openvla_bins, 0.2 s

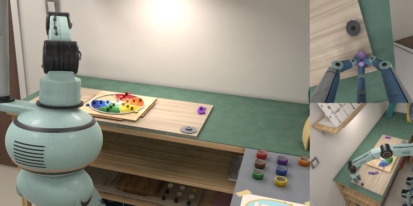R -511 -102 2170, -2 93 36, -39 -34 85, 11, tips 0 -13 147, 12 7 147, -11 6 147. Base. Camera 734, 2 -93 -36

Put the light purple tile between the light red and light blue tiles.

128 121 125 128 128 128 0 128 131 125 122 124 124 133 125 124 128 128 128
